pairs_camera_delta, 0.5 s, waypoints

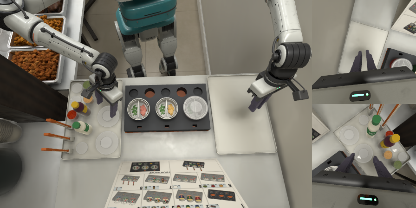R -213 16 742, -22 51 83, -72 -66 22, 75. L 377 10 659, 13 51 85, -90 43 -12, 16. Camera 807, -2 -30 -96

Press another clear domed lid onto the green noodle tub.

R: position x=-7 y=+20 z=+33 rotation rx=+0.0 ry=+0.0 rz=-0.1 | L: position x=+0 y=+0 z=+0
